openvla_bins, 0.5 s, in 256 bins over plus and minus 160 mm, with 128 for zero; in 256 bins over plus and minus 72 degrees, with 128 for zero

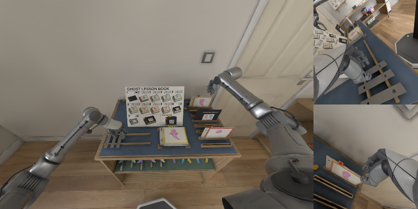R 434 -98 843, 0 75 66, -2 -66 75, 18, tips 16 34 134, 25 68 136, 6 68 136, -11 69 132. L -248 212 697, 0 75 66, -100 2 -1, 29, tips 15 -28 134, 26 -73 135, 7 -73 135, -11 -43 71. Base. Head -12 41. Camera 1465, 0 -75 -67

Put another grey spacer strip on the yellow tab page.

128 128 128 128 128 128 44 128 128 128 128 128 128 128 128 128 128 128 128 129 137 137 128 128 128 70 128 128 128 128 128 128 128 128 128 128 128 128 128 128 128 128 128
